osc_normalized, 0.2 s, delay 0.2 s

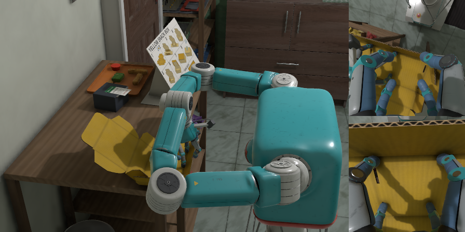R 430 -34 14, 1 0 -100, 69 73 1, 111, tips 0 -63 123, 67 0 122, 0 62 123, -63 0 123. L 356 78 126, -4 -28 -96, -87 49 -10, 60, tips 0 37 123, 37 0 123, 0 -37 123, -37 0 123. Base. Camera 121 1248 953, 20 -84 -51, -98 -22 -2

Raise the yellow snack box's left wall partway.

[0.000, 0.000, 0.000, 0.000, 0.000, 0.000, -0.74, 0.000, 0.000, 0.000, -0.016, 0.000, 0.005, 0.000, 0.000, 0.000, 0.024, 0.000, 0.004, -0.013, -0.021, -0.195, 0.113, -0.025, -0.078, 0.04, 0.000, 0.000, 0.000, 0.000, 0.000, 0.000, 0.000, 0.000, 0.000, 0.000, 0.000, 0.000, 0.000, 0.000, 0.000]
